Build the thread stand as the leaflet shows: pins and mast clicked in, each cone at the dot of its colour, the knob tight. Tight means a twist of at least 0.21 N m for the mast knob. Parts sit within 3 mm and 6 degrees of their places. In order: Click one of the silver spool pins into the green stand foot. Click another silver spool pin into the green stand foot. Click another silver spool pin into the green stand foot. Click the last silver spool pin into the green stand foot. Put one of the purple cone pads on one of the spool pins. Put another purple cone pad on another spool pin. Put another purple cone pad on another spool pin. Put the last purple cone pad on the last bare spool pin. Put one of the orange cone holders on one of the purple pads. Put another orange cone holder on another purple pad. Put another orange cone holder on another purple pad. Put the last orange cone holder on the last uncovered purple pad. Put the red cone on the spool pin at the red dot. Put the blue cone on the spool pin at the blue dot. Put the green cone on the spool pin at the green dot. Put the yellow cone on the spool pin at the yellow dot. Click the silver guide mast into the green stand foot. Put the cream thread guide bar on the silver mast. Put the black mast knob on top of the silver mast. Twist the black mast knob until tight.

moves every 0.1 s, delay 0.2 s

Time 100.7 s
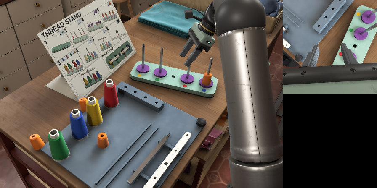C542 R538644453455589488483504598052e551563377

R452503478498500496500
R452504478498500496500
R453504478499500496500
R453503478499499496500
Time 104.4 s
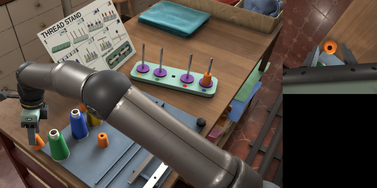C542 R415680389487596477485521597052e486590348

R500502499
hold
R500500500
R500500500500501500460
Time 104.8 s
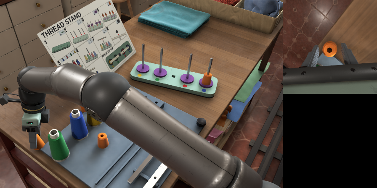C542 R415683389487596477485521597052e486591348

R500500500500501500460
R500500500500500500468
hold
R500499500
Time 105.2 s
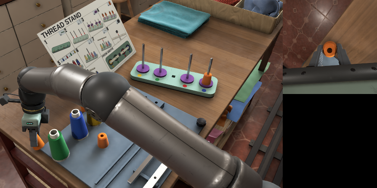C542 R415683389487596477486521597031e486591348

R500494500
R500488500
R500479500
R500474500
R500477500
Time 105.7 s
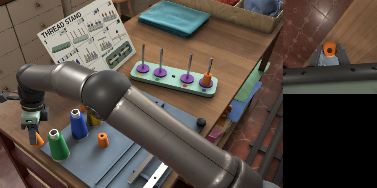C542 R415679389487596477486521597031e486589348

R500485500
R500492500
hold
hold
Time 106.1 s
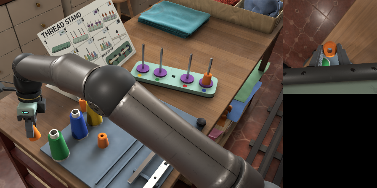C542 R415671389487596477486521597031e488586347

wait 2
R504496503500501500500
R509490508500502501500
R517481514501505502500
R524473519501507501500
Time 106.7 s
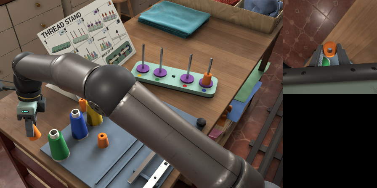C542 R415670389487596477486521597031e489585347

R529468523502508501500e518476498
R531467526502509502500e519476498
R533470527502509502500
R536474529502510501500
